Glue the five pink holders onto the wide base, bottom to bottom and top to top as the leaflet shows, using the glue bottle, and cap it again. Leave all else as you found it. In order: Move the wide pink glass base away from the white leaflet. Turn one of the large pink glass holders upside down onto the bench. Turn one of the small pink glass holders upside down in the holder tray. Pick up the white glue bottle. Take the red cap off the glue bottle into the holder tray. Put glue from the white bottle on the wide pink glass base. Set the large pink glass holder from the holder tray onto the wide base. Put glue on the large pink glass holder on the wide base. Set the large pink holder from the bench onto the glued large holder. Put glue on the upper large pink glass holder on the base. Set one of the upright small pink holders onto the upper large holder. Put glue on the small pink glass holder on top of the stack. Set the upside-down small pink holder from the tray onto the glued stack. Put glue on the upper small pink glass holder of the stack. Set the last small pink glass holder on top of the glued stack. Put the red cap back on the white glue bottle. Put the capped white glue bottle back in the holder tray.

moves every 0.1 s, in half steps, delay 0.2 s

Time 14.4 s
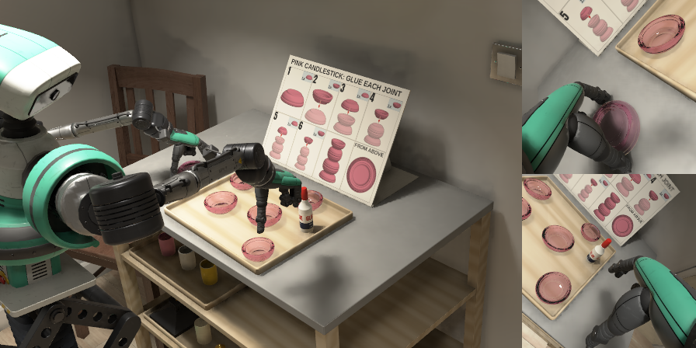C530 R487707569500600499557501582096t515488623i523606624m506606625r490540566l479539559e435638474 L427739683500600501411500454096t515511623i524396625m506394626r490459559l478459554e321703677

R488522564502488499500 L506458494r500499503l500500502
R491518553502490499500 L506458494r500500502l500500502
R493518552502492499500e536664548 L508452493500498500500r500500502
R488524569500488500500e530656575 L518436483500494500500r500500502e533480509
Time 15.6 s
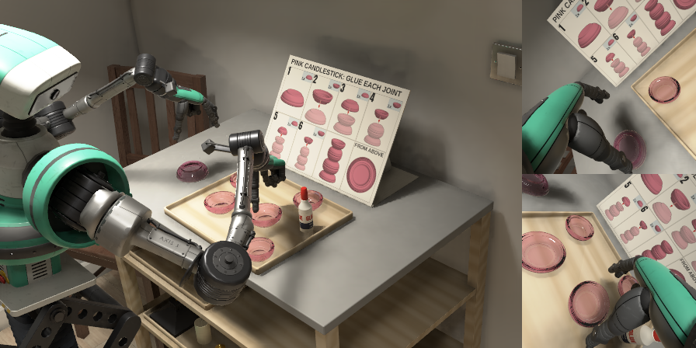C530 R479724615500600499531501595096t515488623i523606624m506606625r490540566l479539559e461701512 L436704674500600500415500447096t516512623i524394624m506394626r490459566l478461559e340694680

R500500500
R500504500
R499520498
R495538496
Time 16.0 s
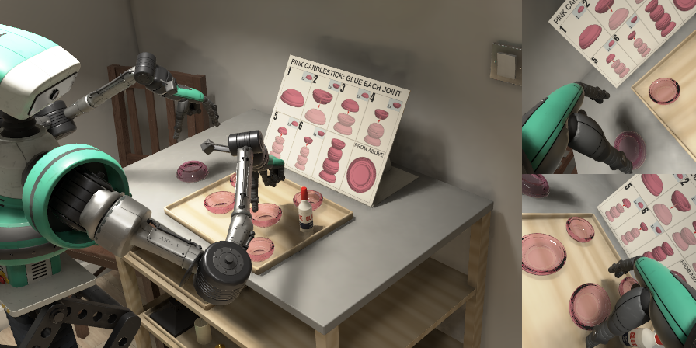C530 R478724616500600500531500595096t515488623i523606624m506606625r490540566l479539559e461702513 L436704674500600500415500447096t516512623i524394624m506394626r490459566l478461559e341693680

R495554496
R496560497
R500544500
R501522502
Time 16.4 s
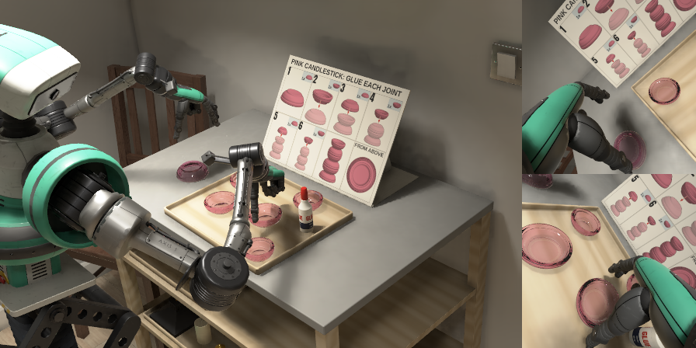C530 R478732615500600500531500595096t515488623i523606624m506606625r490540566l479539559e460704511 L436704674500600500415500447096t516512623i524394624m506394626r490459566l478461559e341693680

hold
hold
R499500498
hold
